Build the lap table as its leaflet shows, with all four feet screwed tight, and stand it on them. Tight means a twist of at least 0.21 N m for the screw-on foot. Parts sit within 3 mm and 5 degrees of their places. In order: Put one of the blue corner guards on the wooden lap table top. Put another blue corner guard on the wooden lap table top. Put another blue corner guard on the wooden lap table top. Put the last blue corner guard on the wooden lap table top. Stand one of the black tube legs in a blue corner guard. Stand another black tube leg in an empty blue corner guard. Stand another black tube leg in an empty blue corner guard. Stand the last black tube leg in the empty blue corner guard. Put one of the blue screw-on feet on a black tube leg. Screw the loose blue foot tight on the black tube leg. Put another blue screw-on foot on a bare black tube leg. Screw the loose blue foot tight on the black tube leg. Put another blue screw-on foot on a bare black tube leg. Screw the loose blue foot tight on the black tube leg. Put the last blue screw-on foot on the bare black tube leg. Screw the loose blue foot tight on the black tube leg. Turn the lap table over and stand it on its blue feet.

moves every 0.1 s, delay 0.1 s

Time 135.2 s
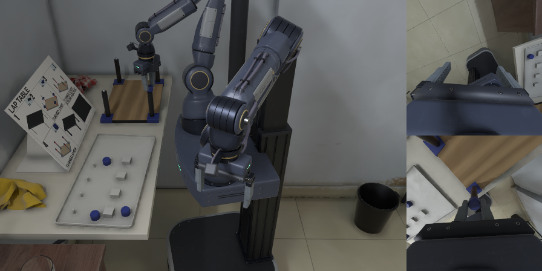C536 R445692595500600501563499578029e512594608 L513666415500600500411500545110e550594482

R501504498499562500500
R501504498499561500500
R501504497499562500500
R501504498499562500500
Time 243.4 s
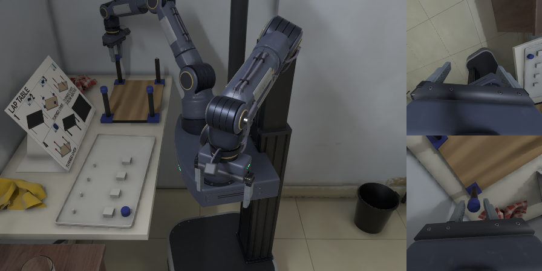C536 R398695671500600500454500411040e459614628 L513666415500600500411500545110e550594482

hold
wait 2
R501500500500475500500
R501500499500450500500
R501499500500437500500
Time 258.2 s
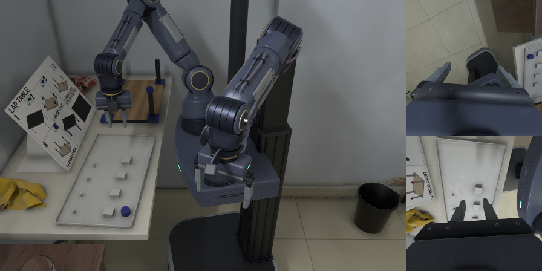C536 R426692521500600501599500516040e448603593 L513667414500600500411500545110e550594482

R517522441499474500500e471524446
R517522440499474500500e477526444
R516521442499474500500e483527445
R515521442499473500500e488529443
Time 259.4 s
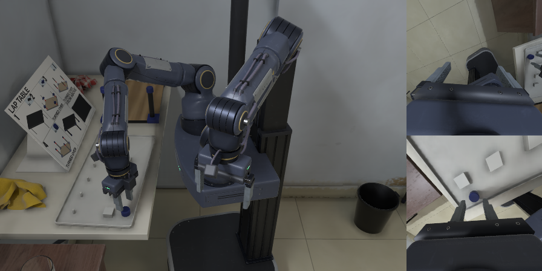C536 R440719458500600501545499589040e432637533 L513667414500600500411500545110e550594482

hold
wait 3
R500499502
hold
R500499502
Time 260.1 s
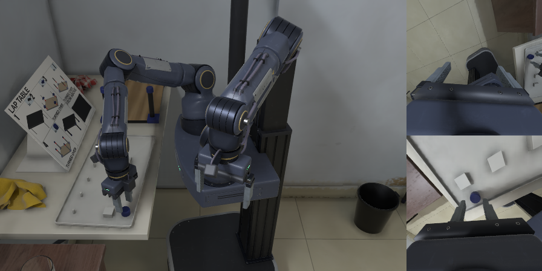C536 R440720458500600500545500589040e431637532 L513667414500600500411500545110e550594482

hold
hold
R499508502
R499516502
R499519502
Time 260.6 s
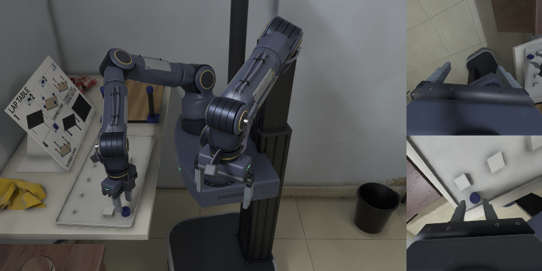C536 R439721458500600500545500589040e431638532 L513667414500600500411500545110e550594482

R499515500
R499509501
R500503501
hold
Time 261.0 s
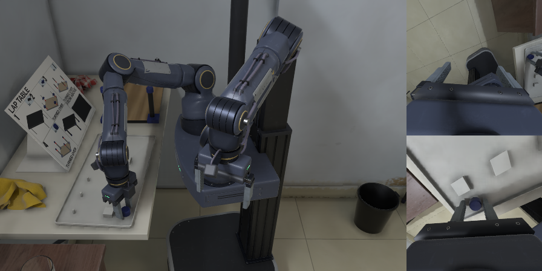C536 R439727458501600500545500589040e431641531 L513667414500600500411500545110e550594482

hold
R501499500500500501460
hold
R501499501500500500500
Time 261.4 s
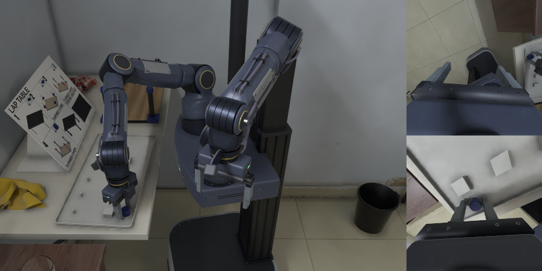C536 R439727458500600500545500589040e431641531 L513667414500600500411500545110e550594482

hold
hold
hold
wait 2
R500485506500499500500e498494507
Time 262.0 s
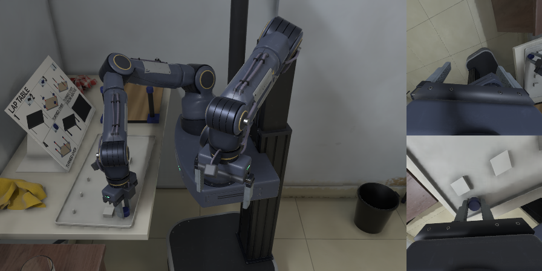C536 R439727458500600500545500589029e431641531 L513667414500600500411500545110e550594482

R500471514500497500500e496485516
R499465532500494500500e492475532
R499469550500491500500e489470546
R498471561500489500500e489470556
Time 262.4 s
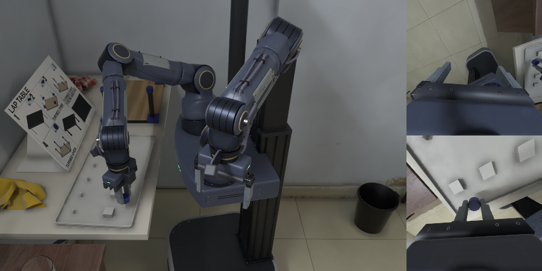C536 R439717466500600500540500592029e429635538 L513667414500600500411500545110e550594482

R498469565501488500500e492471561
R499470565501488499500
R500471564501488499500
R499471565501487500500e510476566
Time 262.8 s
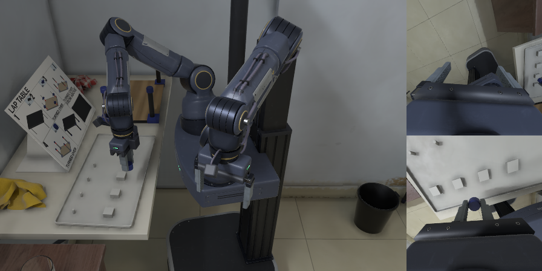C536 R439705492500600499524501597029e427623563 L513667414500600500411500545110e550594482

R498471564501487500500e516479567
R499471563501488499500e524480567
R500471563501488499500e533480566
R500472562501488500500e542482564
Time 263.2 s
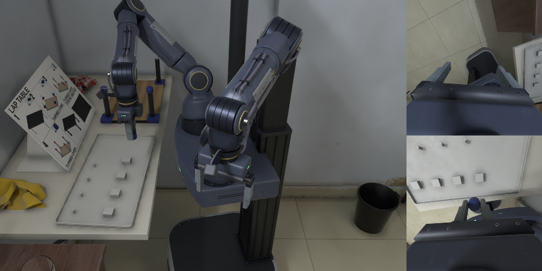C536 R440693518500600500506500600029e436613590 L513667414500600500411500545110e550594482

R499474562501488500500e557479558
R500482552501490499500e563476539
R501489539501493499500e561475519
R500493531501494500500e562475504
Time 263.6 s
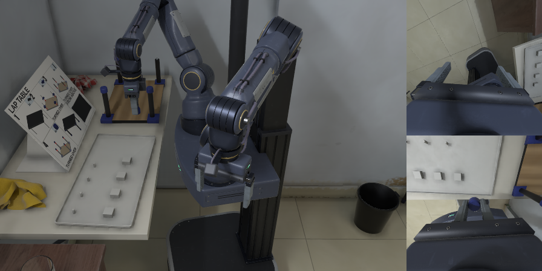C536 R440684541500600500491500600029e459604612 L513666415500600500411500545110e550594482

R499493530500494500500e573472488
R501495530500494499500e583469464
R501497530500494500500e579474449
R500499530501494501500e560486453
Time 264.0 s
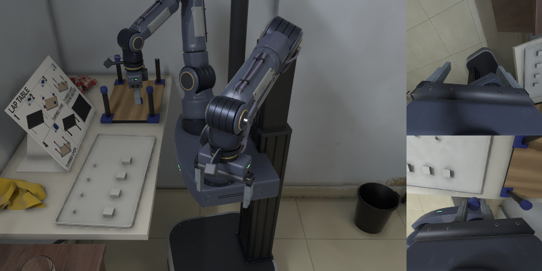C536 R441682553501600500483500599029e488592606 L513666415500600500411500545110e550594482

R500498530500494501500e542495466
R500499532500494500500e529499479
R499499545500491500500e524501486
R498499560501488500500e518502490
